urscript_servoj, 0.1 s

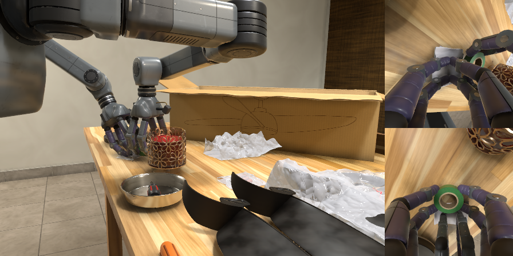R joints 84 51 -98 105 -97 79 65, 519 -125 33, 0 0 -100, -99 17 0, 35, tips 23 -27 175, 22 27 175, -22 31 175, -22 -32 175. L joints 109 32 -129 115 116 -28 140, 525 -54 18, -6 -53 -85, -15 -83 53, 0, tips 22 8 177, 22 -5 176, -22 -5 175, -22 8 178. Torso joints 541. Camera -379 -660 296, 91 38 -18, 39 -92 0
servoj([1.4642, 0.8886, -1.7020, 1.8412, -1.6925, 1.3867, 1.1371]) # right
rq_move(196) # right
set_thumb([0.023, -0.027, 0.175]) # right
set_index([0.022, 0.027, 0.175]) # right
set_middle([-0.022, 0.031, 0.175]) # right
set_ring([-0.022, -0.032, 0.175]) # right
servoj([1.8998, 0.5567, -2.2594, 2.0136, 2.0177, -0.4964, 2.4503]) # left
rq_move(255) # left
set_thumb([0.022, 0.008, 0.177]) # left
set_index([0.022, -0.005, 0.176]) # left
set_middle([-0.022, -0.005, 0.175]) # left
set_ring([-0.022, 0.008, 0.178]) # left
set_torso([0.541])

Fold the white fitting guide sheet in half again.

servoj([1.4598, 0.8720, -1.6963, 1.7910, -1.6867, 1.3844, 1.1056]) # right
rq_move(222) # right
set_thumb([0.022, -0.014, 0.171]) # right
set_index([0.022, 0.007, 0.169]) # right
set_middle([-0.022, 0.009, 0.169]) # right
set_ring([-0.022, -0.010, 0.169]) # right
servoj([1.8960, 0.5551, -2.2629, 2.0119, 2.0152, -0.4923, 2.4507]) # left
set_thumb([0.022, -0.011, 0.168]) # left
set_index([0.022, 0.018, 0.164]) # left
set_middle([-0.022, 0.017, 0.164]) # left
set_ring([-0.022, -0.020, 0.163]) # left
